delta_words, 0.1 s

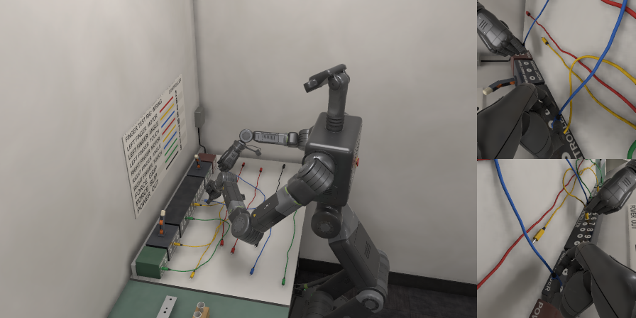R -100 1246 1908, -55 78 30, -29 16 -94, 1, tips 18 35 107, 18 57 109, 6 45 63, -10 43 56, -22 42 51. L -159 1247 1651, -64 77 -4, -15 -17 -97, 1, tips 18 -35 107, 19 -57 108, 7 -45 63, -10 -43 56, -22 -42 50. Base. Camera 1296, -1 53 85, 100 1 0

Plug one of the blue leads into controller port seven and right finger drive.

R left 18 down 9 away 5 ccw 4 close 1t503510494i502489493m500499500r500501499l501499499 L left 14 down 9 away 18 cw 4 tipright 1 close 1t502479485i505520486m500500500r500500500l501501500 B500500500
